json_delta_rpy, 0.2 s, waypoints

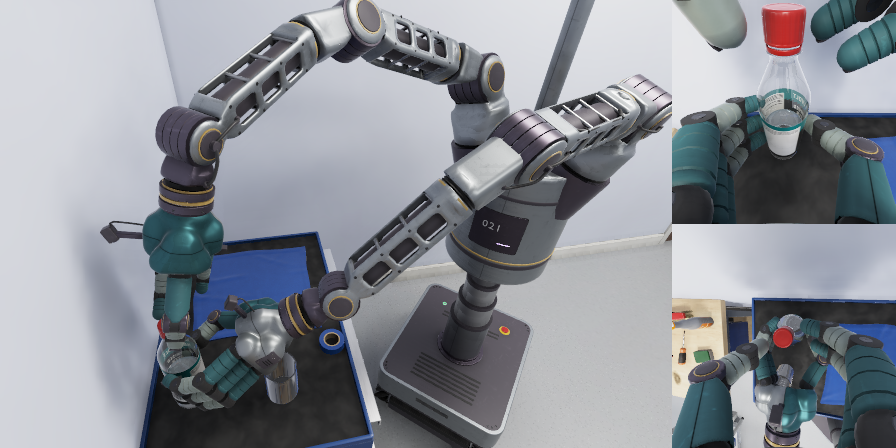R 990 -402 243, 31 -3 -95, -66 -73 -19, 73, tips 0 -41 232, 37 39 235, 0 60 235, -37 124 232. L 998 -407 101, 64 -63 -43, -70 -71 0, 64, tips 0 47 231, 37 -43 234, 0 -46 234, -37 -44 234. Camera 1224 85 834, -67 -42 -61, -55 84 2

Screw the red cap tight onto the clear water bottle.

{"right": {"position": {"x": 0.2, "y": -0.2, "z": -0.2}, "thumb": {"thumb_x": 0.0, "thumb_y": 0.2, "thumb_z": -0.7}, "index": {"index_x": 0.0, "index_y": 0.2, "index_z": 0.2}, "middle": {"middle_x": 0.0, "middle_y": -0.5, "middle_z": -0.4}, "ring": {"ring_x": 0.0, "ring_y": 0.1, "ring_z": -0.1}}, "left": {"position": {"x": -0.6, "y": -1.1, "z": -2.5}, "rotation": {"roll": 0.0, "pitch": 0.0, "yaw": -0.1}, "grip": 0.25, "thumb": {"thumb_x": 0.0, "thumb_y": -19.1, "thumb_z": -4.6}, "index": {"index_x": 0.0, "index_y": 9.7, "index_z": -2.0}, "middle": {"middle_x": 0.0, "middle_y": 12.7, "middle_z": -2.9}, "ring": {"ring_x": 0.0, "ring_y": 10.7, "ring_z": -2.0}}}
